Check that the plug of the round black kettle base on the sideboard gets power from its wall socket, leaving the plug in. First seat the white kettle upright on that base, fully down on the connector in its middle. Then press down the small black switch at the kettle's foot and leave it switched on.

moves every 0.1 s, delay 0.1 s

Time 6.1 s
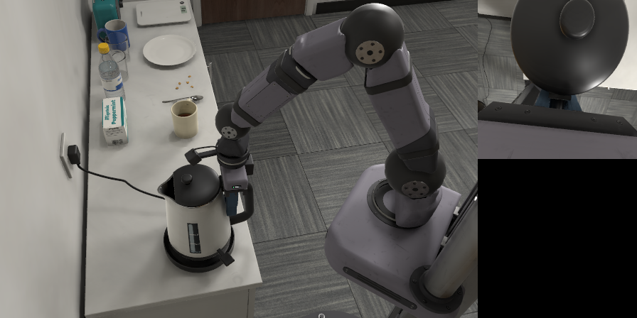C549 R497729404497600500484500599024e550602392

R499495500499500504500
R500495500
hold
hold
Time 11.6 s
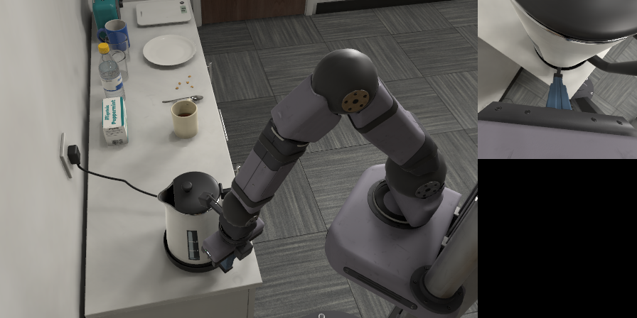C549 R495747376489598513577500564000e538610374

R501505500
R501509500
R500510500
R499509500
R500508501
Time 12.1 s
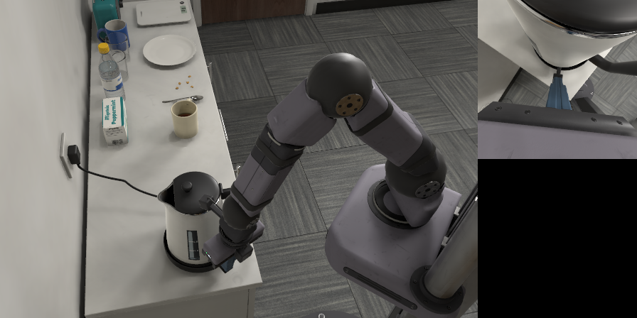C549 R495749376489599513577500564000e536612374

R500507501
hold
R499501500
hold
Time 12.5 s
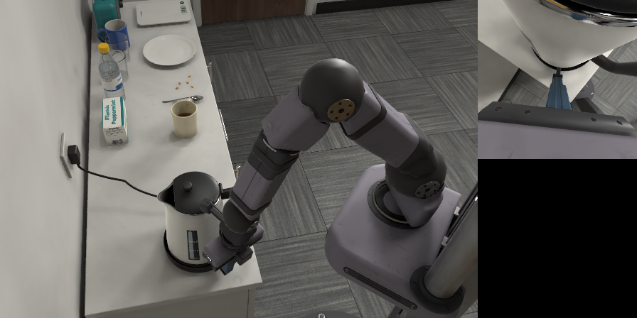C549 R495753377489599513577500564000e534614374

hold
R501491499
R502481498500500500521
R504470495
R507463493500500500540
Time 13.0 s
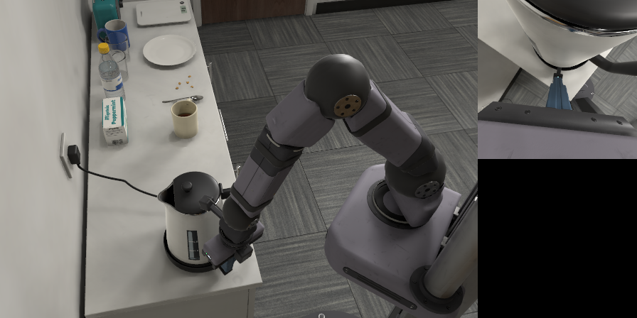C549 R495749376489598513577500564000e537611374

R510459488500500500540
R512459485500500500540
R513462484500500499537
R512465486500500499540
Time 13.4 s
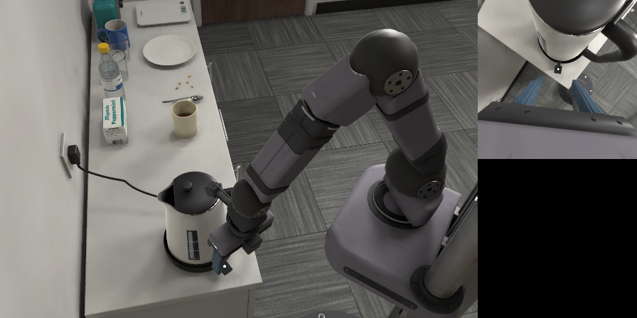C549 R499731371488598513577501564080e553601375

R510470489
R508476491500500499508
R505484494
R502490496
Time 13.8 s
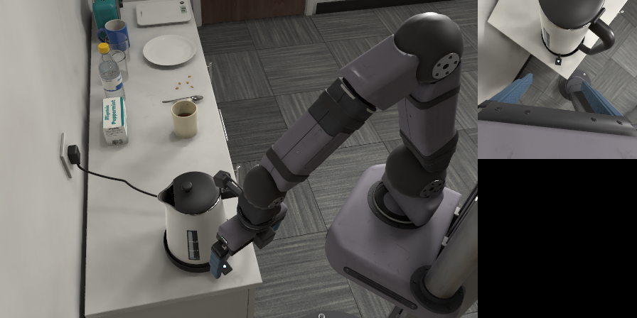C549 R503719367488598513577501564128e565597376

hold
hold
hold
hold
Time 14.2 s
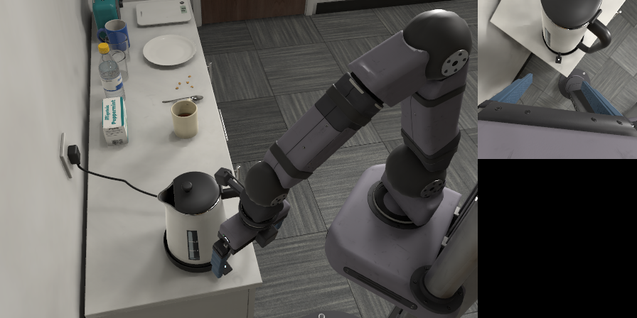C549 R504715365489598513577500564128e566596377

hold
hold
hold
hold
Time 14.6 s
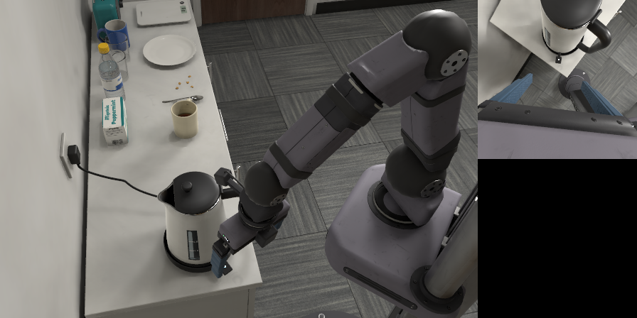C549 R504715365489599513577500564128e566596377

hold
hold
hold
hold
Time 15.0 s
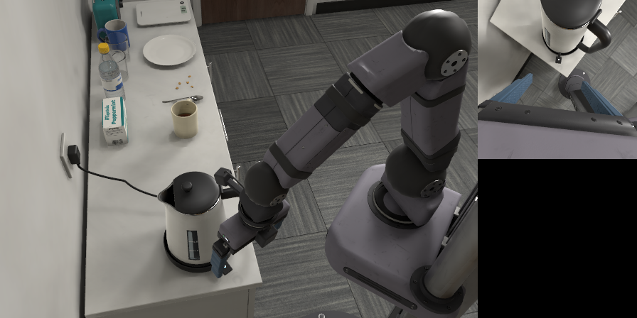C549 R504715365489599513577500564128e566596377

done
